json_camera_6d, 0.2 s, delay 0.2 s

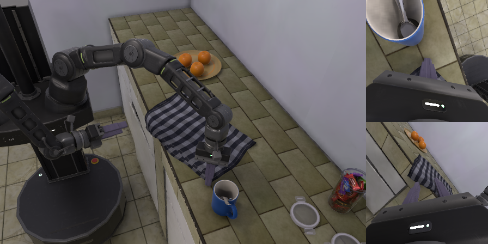R -238 23 1129, 75 -24 61, 49 -42 -76, 46. L 90 207 1028, -8 86 51, -96 -20 18, 0. Camera 879, 2 -72 -70
{"right": {"position": [-0.238, 0.023, 1.129], "rotation": [-0.437, -0.877, 0.200, 0.490, -0.418, -0.765], "gripper": 0.046}, "left": {"position": [0.090, 0.207, 1.028], "rotation": [-0.254, 0.479, -0.840, -0.964, -0.196, 0.180], "gripper": 0.000}}

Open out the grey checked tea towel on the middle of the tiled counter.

{"right": {"position": [-0.238, 0.023, 1.129], "rotation": [-0.437, -0.877, 0.200, 0.490, -0.418, -0.765], "gripper": 0.046}, "left": {"position": [0.089, 0.208, 1.029], "rotation": [-0.253, 0.479, -0.841, -0.964, -0.196, 0.178], "gripper": 0.000}}
